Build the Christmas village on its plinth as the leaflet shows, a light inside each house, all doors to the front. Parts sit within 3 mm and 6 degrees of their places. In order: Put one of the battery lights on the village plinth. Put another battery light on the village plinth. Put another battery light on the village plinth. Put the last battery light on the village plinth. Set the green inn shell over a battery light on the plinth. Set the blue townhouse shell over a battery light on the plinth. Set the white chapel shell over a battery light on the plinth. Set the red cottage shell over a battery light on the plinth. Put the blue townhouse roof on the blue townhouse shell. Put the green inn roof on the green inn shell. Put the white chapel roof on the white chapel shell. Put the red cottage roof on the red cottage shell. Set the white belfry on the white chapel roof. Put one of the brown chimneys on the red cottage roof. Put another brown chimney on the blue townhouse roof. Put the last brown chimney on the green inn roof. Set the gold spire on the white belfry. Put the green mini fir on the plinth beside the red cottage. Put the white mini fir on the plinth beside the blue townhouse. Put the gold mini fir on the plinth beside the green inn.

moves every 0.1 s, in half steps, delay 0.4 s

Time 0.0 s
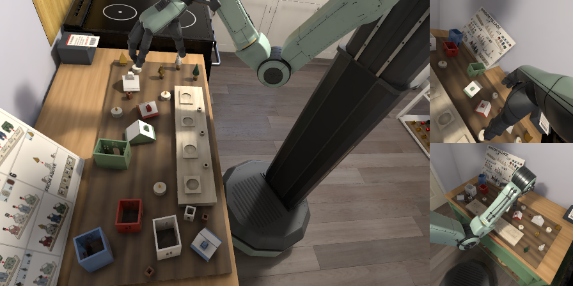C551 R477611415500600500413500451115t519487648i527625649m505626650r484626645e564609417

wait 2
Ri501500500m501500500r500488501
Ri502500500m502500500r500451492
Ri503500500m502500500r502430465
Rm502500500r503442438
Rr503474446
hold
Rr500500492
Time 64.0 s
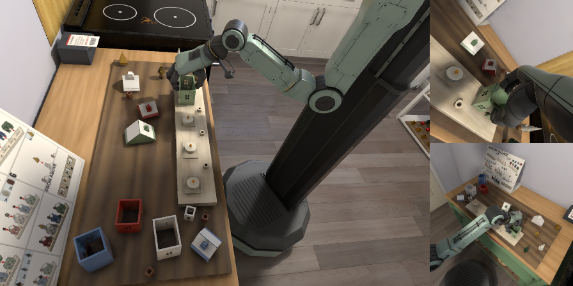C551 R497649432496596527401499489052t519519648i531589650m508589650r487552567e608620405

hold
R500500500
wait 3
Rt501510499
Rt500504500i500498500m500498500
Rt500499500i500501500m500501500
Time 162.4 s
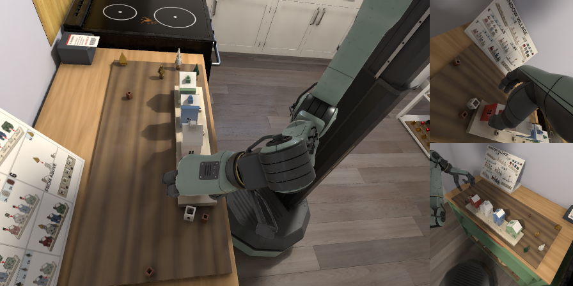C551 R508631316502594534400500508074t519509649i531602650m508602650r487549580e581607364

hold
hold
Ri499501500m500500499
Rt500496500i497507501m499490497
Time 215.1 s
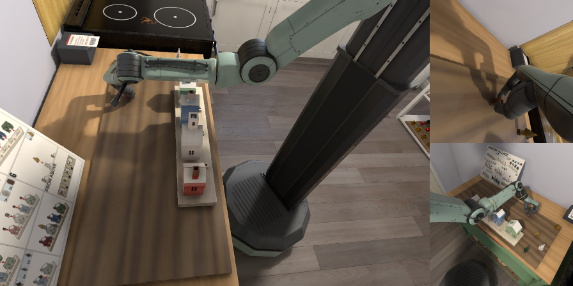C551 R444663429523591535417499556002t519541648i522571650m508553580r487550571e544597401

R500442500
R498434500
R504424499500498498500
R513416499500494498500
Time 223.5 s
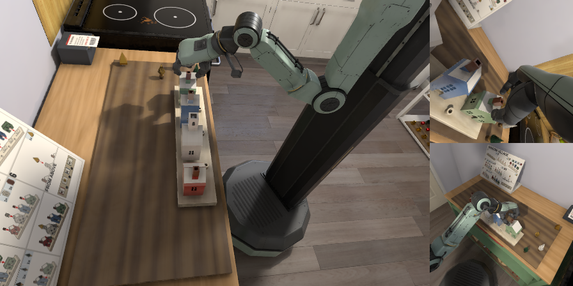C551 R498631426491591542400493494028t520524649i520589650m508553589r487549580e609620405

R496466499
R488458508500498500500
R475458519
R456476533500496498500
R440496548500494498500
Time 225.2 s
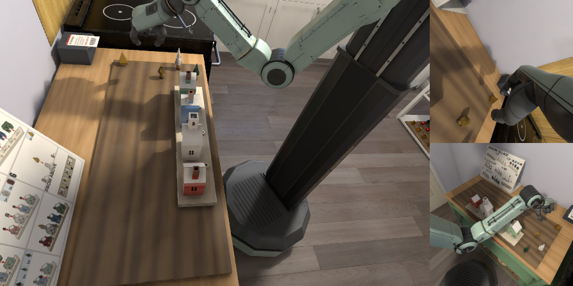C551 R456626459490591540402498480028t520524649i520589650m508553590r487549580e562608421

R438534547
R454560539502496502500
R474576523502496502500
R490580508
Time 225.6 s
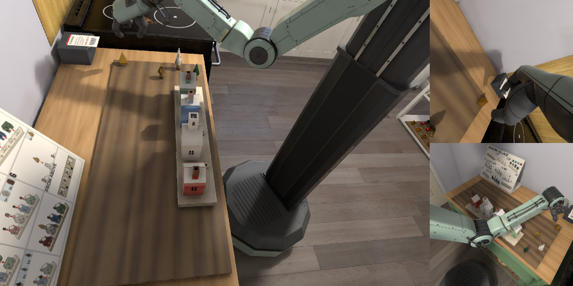C551 R439629472490591540403500476028t520524649i520589650m508553590r487549580e548596431

R498578500
R501572496
R501560496
R501548496
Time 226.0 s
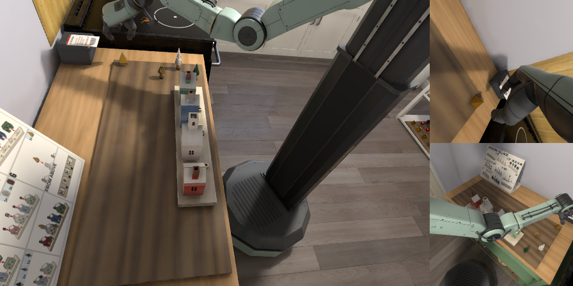C551 R430642480489591540404500473028t520524649i520589650m508553590r487549580e542590434

R501532496
R500520498
hold
R500502500
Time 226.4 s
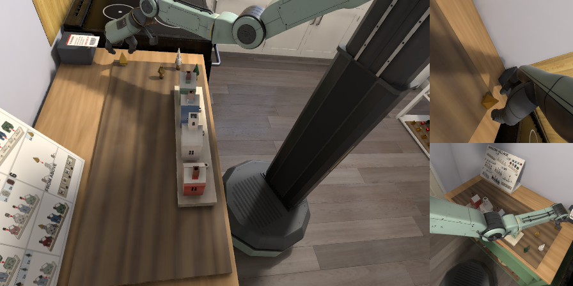C551 R430656480488591540404500473028t520524649i520589650m508553590r487549580e542589435

hold
hold
R500502500
hold
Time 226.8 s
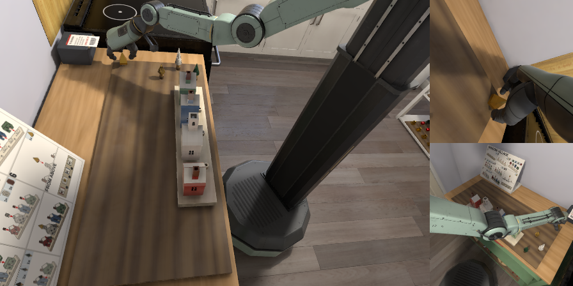C551 R430660479488591541404500473028t520524649i520589650m508553590r487549580e541589435

R502504498
R502508498
R502510498
R500510500
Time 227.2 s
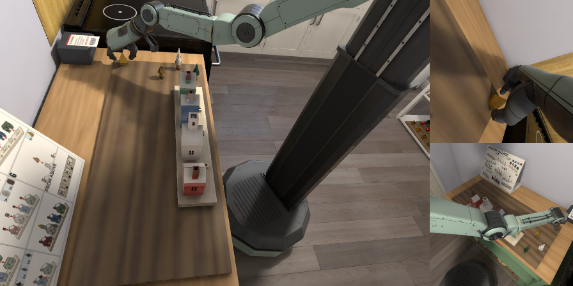C551 R430661479488591541404500473028t520524649i520589650m508553590r487549580e541589435

R500512500500498498500
R500510498
R500506498500500500500
hold
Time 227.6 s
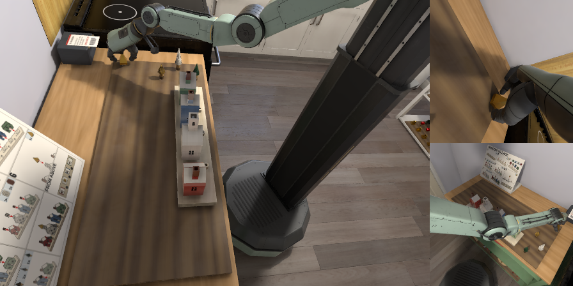C551 R430663479488591541404499473028t520524649i520589650m508553590r487549580e541589435

hold
hold
Rt500505500i500495500
Rt500506500i500494500
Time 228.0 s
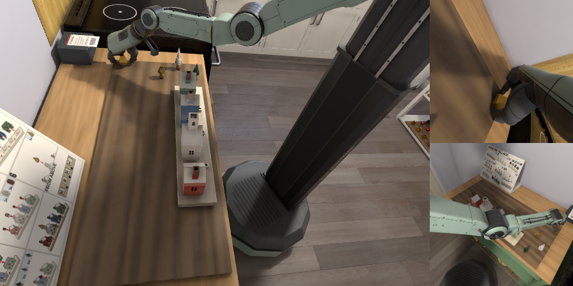C551 R430664479488591541404500472028t520524649i520589650m508553590r487549580e540588435

Rt500506500i500494500
Rt500505500i501493500
Rt500505500i501493500
Rt500505500i501493500
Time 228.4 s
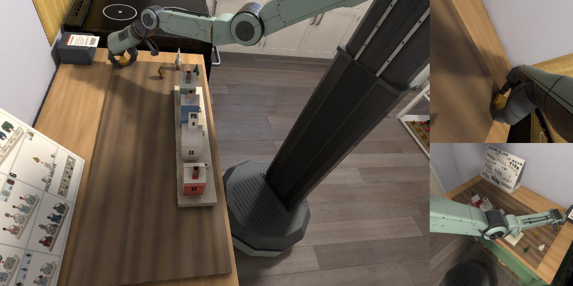C551 R430664479488591541404500472022t520528649i520585650m508553590r487549580e540588435

Rt500502500i500498500
Rt500504499i500495499m500500499r500500499
R500502500t500508497i501491497m500499496r500500496
hold
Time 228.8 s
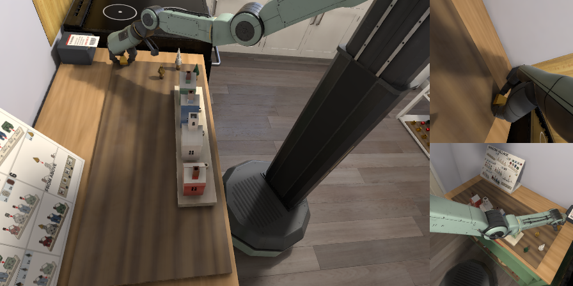C551 R430664479488591541404500472014t520533649i521579651m508553590r487549580e540588435

Rt500510498i501490498m500500496r500500496
Rt501510498i501491498m500500496r500500497
Rm500500496r500500497
Rt501509498m500500496r500501497
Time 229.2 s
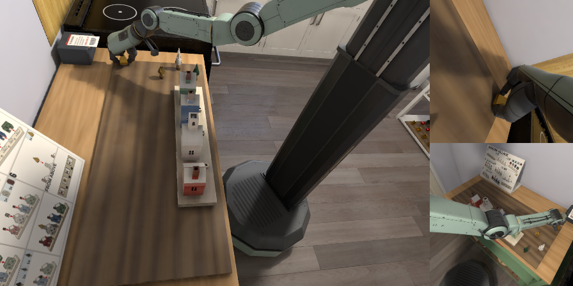C551 R430664479488591541404500472013t519533648i521577650m508552587r487549576e540588435

hold
R500496500m500500496r500501497
R502492500
R500482500m500500497r500501497
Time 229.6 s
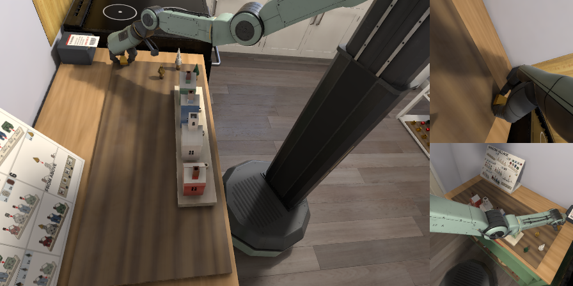C551 R430664479488591541404500472013t519533649i520577650m508552582r487549572e540588435

R500472498m500501498
R498458498
R500448498m500501499r500501499
R500438500
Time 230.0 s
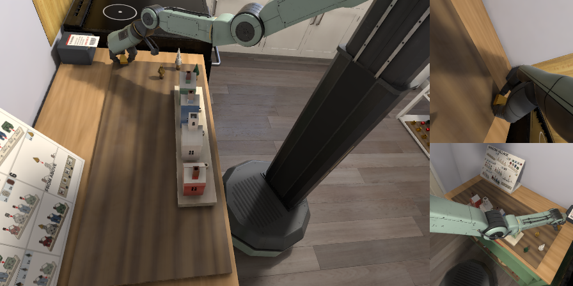C551 R430663479488591541404500472013t519533649i520577650m508552578r487550569e541589435

R502430498
R503418495
R503412486
R512422466500502500500
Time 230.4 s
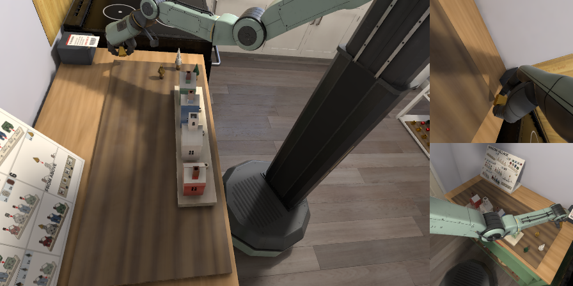C551 R430651479488591541404500472013t519533649i520577650m508554576r487551568e543591434

R525446436500506500500
R534468415498506498500
R539476408500506498500
R543478409500506498500
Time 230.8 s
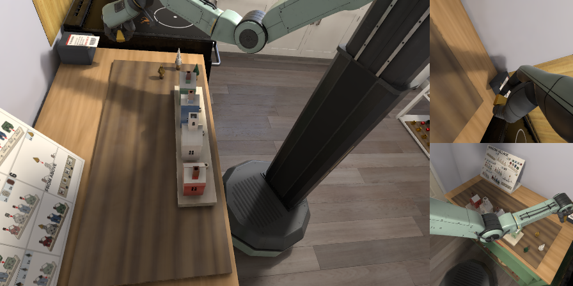C551 R431633475488590541404499472013t519533649i520577650m508554576r487552567e545593432

R541480409500506498500
R537480410500508498500
R537482410498508498500
R537482410498506498500
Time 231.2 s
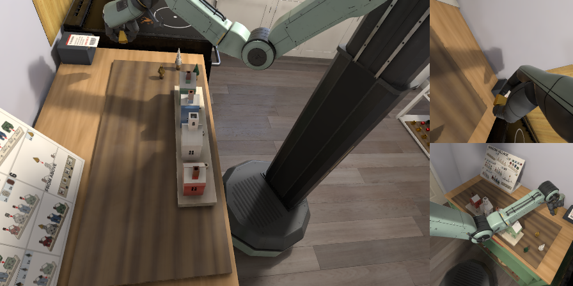C551 R440627456489590541403499477013t519533649i520577650m508554576r487552567e552602421

R535480409500506498500
R533480409500506498500
R533480407498506498500
R533478407500506498500
